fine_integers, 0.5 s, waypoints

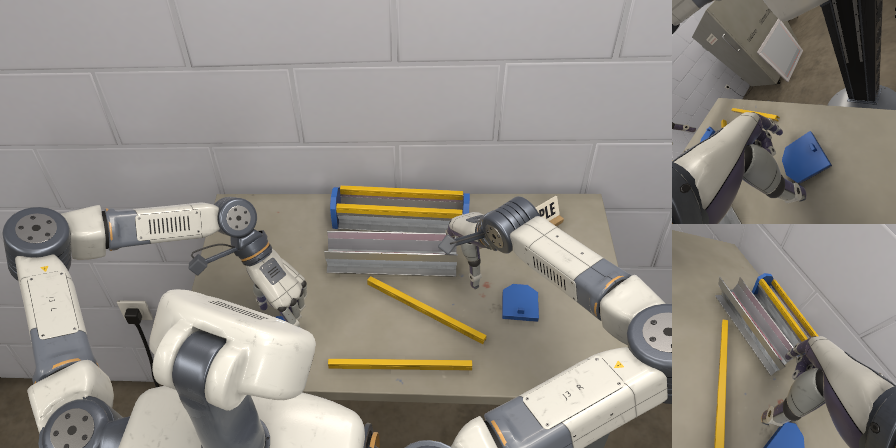R 580 -248 94, -2 4 -100, 88 48 0, 60, tips 15 -5 124, 15 98 126, 6 44 74, -10 40 66, -21 39 60. L 448 75 44, 0 0 -100, 59 81 0, 61, tips 15 5 124, 15 -98 125, 6 -43 74, -10 -40 66, -21 -39 59. Camera -312 -242 1155, 66 17 -73, 16 -98 -8
57970,-24825,9360,-15744,-26705,-402,6025,1535,-462,12448,1466,9770,12559,620,4356,7444,-998,4033,6624,-2139,3934,5971,44760,7540,4430,9738,29841,-30,6067,1524,493,12408,1496,-9817,12509,612,-4332,7440,-969,-3992,6568,-2134,-3925,5941

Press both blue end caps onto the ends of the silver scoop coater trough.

57737,-31780,9136,-6472,-31826,336,6053,1529,-440,12388,1555,9858,12587,626,4344,7475,-1060,3971,6709,-2067,3929,5901,44865,7532,4483,9740,29847,-28,6066,1533,428,12454,1516,-9843,12598,612,-4347,7421,-977,-4011,6632,-2099,-3944,6003
